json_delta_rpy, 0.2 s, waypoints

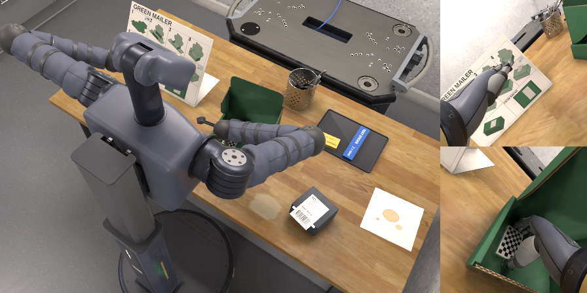R 417 -5 767, 0 0 -100, 99 15 0, 82, tips 15 -1 124, 21 96 125, 4 96 125, -12 97 122, -28 91 109. L 403 343 917, 25 -7 -97, -93 26 -26, 29, tips 55 -104 74, 27 -144 97, 4 -153 102, -18 -145 98, -40 -123 86. Base. Camera -338 -490 2063, 45 32 -83, 59 -81 0

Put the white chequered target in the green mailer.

{"right": {"position": {"x": 0.2, "y": 0.0, "z": -0.1}, "grip": 0.94, "thumb": {"thumb_x": 0.0, "thumb_y": -4.2, "thumb_z": 0.0}, "index": {"index_x": 0.0, "index_y": 3.6, "index_z": 0.0}, "middle": {"middle_x": 0.0, "middle_y": 4.8, "middle_z": 0.0}, "ring": {"ring_x": 0.0, "ring_y": 2.1, "ring_z": -0.1}, "little": {"little_x": 0.0, "little_y": 8.0, "little_z": -3.0}}, "left": {"thumb": {"thumb_x": 0.1, "thumb_y": -0.3, "thumb_z": 0.2}, "index": {"index_x": 0.0, "index_y": 0.5, "index_z": 0.1}, "middle": {"middle_x": 0.1, "middle_y": 0.3, "middle_z": 0.5}, "ring": {"ring_x": 0.0, "ring_y": -0.2, "ring_z": -0.6}, "little": {"little_x": -0.1, "little_y": -0.1, "little_z": -0.1}}, "base": {"forward": 0.1, "left": 0.0, "turn_left": 0.0}}
